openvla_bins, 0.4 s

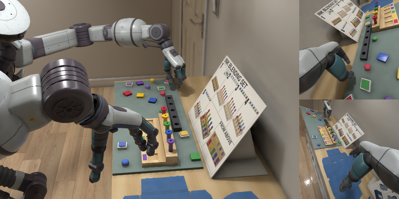R -62 134 750, 3 88 47, 74 -34 59, 119, tips 21 -14 152, 30 130 154, 6 130 155. L 121 -80 1612, 5 89 46, -66 -31 68, 19, tips 21 -30 153, 23 -85 155, 9 -54 93. Base. Camera 763, -3 -88 -48

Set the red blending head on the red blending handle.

128 128 128 128 128 128 255 128 128 128 128 128 128 128 128 128 111 127 119 127 87 106 40 128 128 128 128 128 128 128 128 128 128 128 128
